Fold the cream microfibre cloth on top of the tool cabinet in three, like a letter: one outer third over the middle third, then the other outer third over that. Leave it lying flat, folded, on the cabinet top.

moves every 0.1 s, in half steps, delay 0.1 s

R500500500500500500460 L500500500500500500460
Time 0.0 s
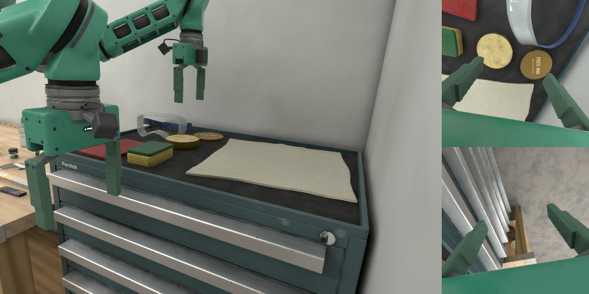C516 R452553340500600500457500410104e363516323 L479523445500600500543500590104e394495427

R500496503500496500460 L501500494500506500460
R498492507500488500460 L503502487503518500460
R497484513500476500500 L507504474504534502500
R494478518500466500460 L509506464506550501500
R494472521500460500460 L511506454506562501460e502510493
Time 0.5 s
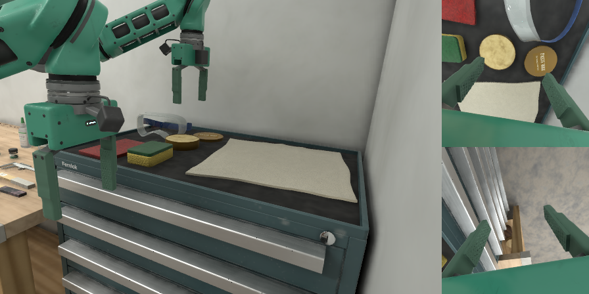C516 R451550342500600500468500405088e363516324 L480523442499600502557499582098e394495426

R491472523500456500460e501492504 L512506451507566502460e505514493
R494468524500452500460e499496506 L515506449507570502460e504508492
R494468524500452500460 L515506449507570502460
R495466525500454500500 L512508449507570502460
R492470525500454500500 L515508449506568501468e504510492
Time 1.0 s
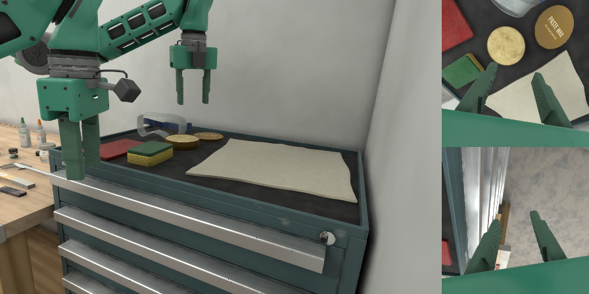C516 R450543348500600500507500400043e364513326 L483525429501600508594496535054e395496424

R492470525500454500500e498490504 L515506449506568501500e504512492
R494470524498452501500 L515506449508570501500
R495468525498452501500 L515506449508570501500
R494468524500454500500 L515506449506568501500
R491470523500456500500 L515508449506566501500e506510492
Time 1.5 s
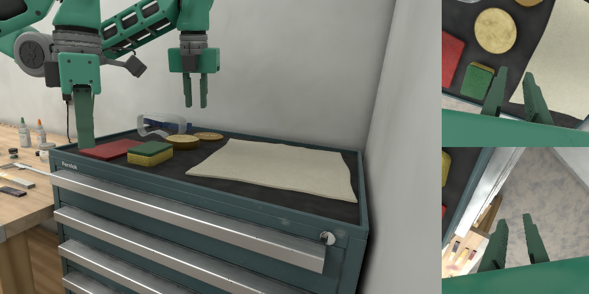C516 R448535354500600500547500412025e365508328 L487526416507599512597497474026e395498422

R494472524500456500500 L513508450507566502500
R495476519501462502500 L512504459506556501500
R497482515501472502500 L508504470503542500500
R496488508500484500500 L505502481502524499500
hold
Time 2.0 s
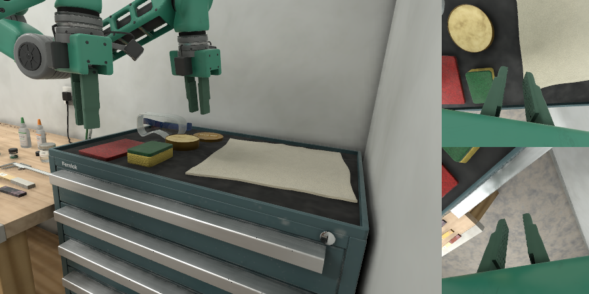C516 R447529359500600500572500431025e365502329 L490528406512599512574500433026e396499420

hold
hold
B501500501
B508500510
B519501525
B532503542
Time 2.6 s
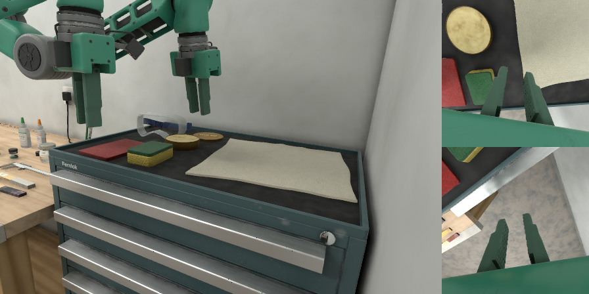C516 R448529360500600500574500433025e366502329 L490528407512598513574500433026e397499420

B543504555
B551505565
B554505569
L501500502501500502500 B554506571
B551506567
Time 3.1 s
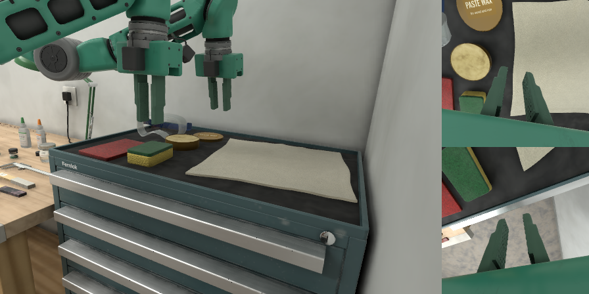C516 R472528373500600500587500451025e395501325 L503528429509598515587499451026e407499420

B544505558
B535503546
B523501531
B510501514
hold
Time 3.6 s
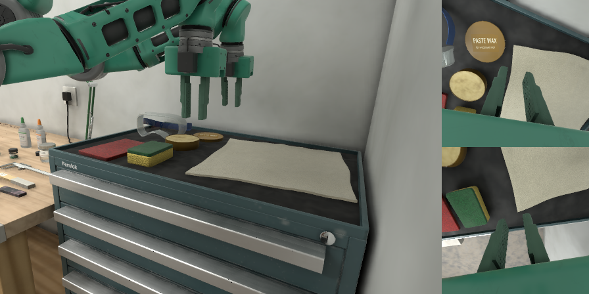C516 R488528387500600500594500466025e424501327 L509528447506598516594500467026e418499423

hold
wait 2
L500500500
hold
hold
R502514499 L501514502
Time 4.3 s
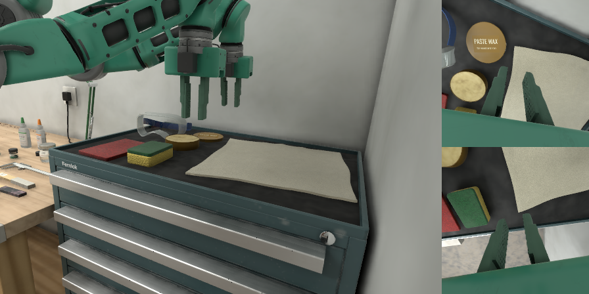C516 R488528387500600500594500466025e424502328 L509528447506598517594500466026e418499423

R504532499500498500500e496512495 L503532503
R506554498e493518492 L504554505500498500500e498510501
R506570498500498500500 L507570508
R506582498500498500500e496520495 L507582508500496500500e494538500
R508584498500496500500 L506584507
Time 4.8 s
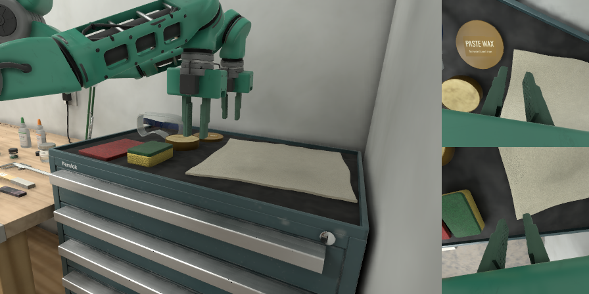C516 R489540387500600500595500467025e423505326 L510540449505598517595501467026e417501423

R506570498 L506568505499498498500
R502550501 L501550504
R501534502 L501536502
R500526500 L500526500
R500514500
